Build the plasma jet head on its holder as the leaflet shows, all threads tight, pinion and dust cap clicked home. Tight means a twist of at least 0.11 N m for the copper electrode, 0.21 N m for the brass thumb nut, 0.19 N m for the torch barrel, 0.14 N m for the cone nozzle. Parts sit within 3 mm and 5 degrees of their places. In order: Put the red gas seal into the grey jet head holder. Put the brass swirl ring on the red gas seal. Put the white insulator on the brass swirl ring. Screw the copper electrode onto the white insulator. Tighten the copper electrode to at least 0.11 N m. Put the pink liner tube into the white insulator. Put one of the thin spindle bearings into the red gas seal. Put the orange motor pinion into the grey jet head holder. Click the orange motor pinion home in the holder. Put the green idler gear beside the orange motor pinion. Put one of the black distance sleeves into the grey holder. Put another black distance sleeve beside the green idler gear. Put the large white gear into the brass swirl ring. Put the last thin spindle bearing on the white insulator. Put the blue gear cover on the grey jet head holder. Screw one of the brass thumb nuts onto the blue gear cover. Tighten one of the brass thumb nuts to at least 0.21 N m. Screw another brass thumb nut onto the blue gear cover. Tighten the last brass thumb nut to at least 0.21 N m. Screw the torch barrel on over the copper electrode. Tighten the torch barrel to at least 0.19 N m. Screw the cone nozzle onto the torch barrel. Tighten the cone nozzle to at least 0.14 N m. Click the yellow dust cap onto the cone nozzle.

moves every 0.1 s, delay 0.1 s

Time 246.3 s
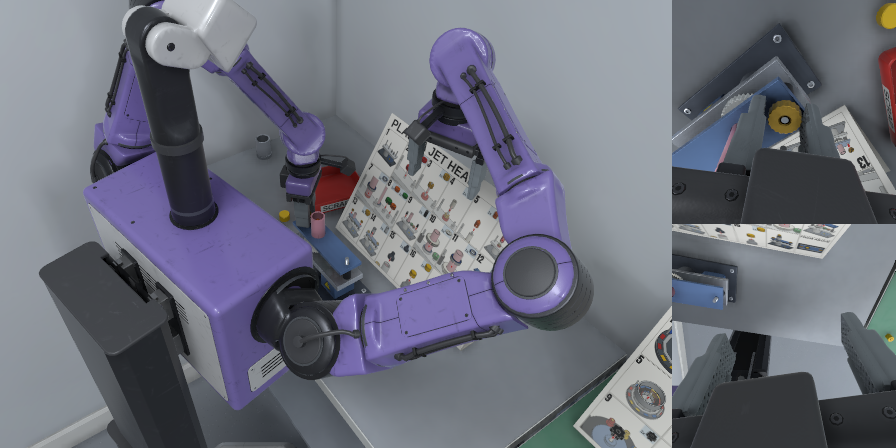C544 R544657440500600500582500443094e557625361 L486720486500600500506500600032e440598463

L500500500
L500500500500496500500
hold
hold
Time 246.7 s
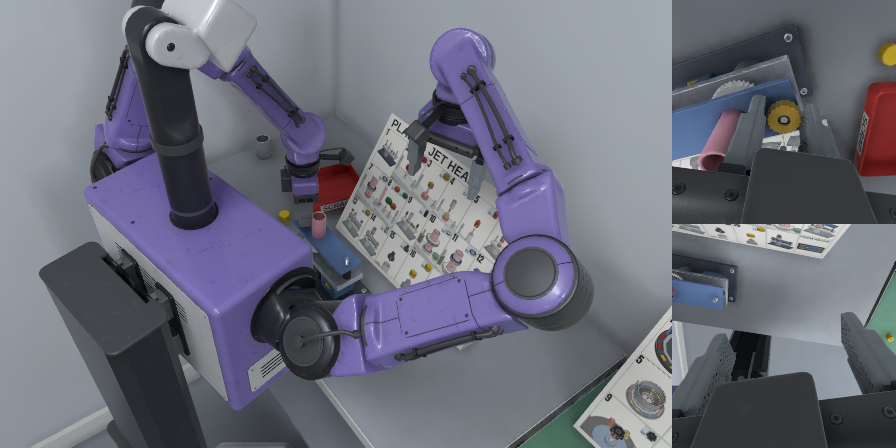C544 R544657440500600500582500443094e557625361 L486720486500600500489500599032e441599461

hold
L500500500500500500468
hold
hold
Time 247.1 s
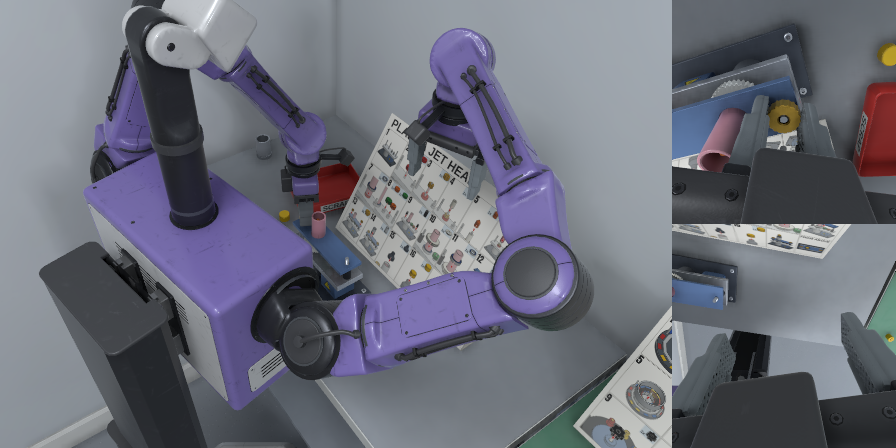C544 R544657440500600500582500443094e557625361 L486720486500600500489500599026e441599461

hold
L500500499500504500500e497499506
L500500499500523500500
L500500499500546500500
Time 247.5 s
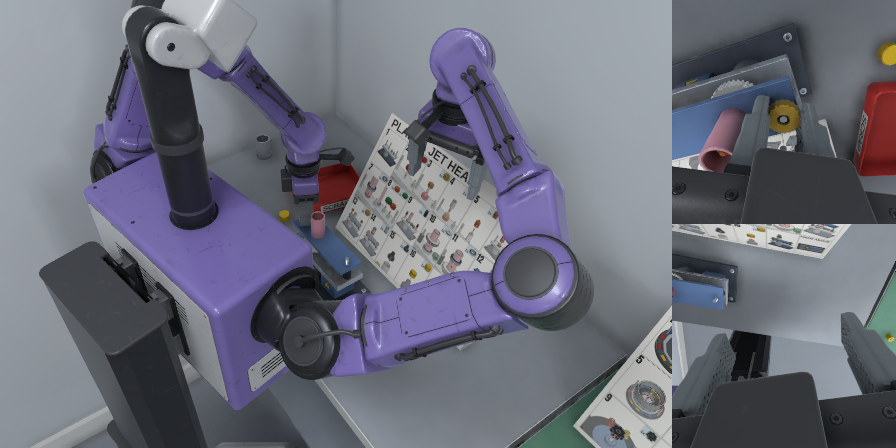C544 R544657440500600500582500443094e557625361 L486720486500600500500500600026e440598462

L500500499500563500500
L500500499500572500500
L500500500499575499500e485501540
L500500500499576500500
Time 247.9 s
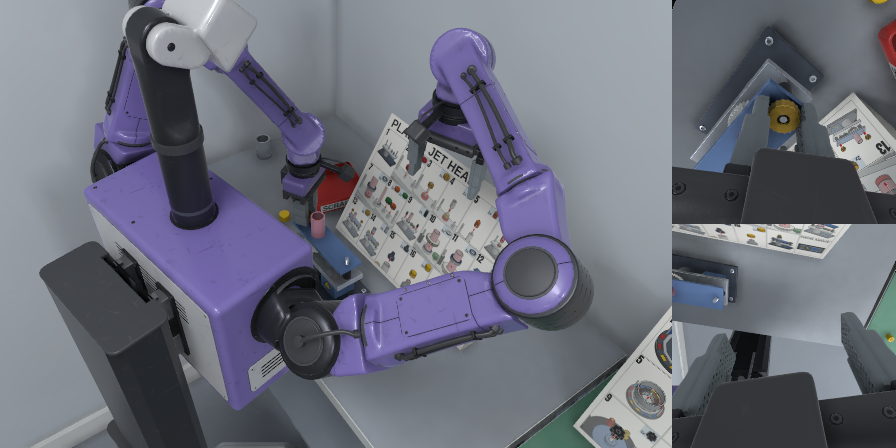C544 R544657440500600500582500443094e557625361 L486720486500600501569500572026e437598472

L500500500499576500500e483506545
L500500500499576500500
L500500500499576500500
L500499500499576500500e483515546
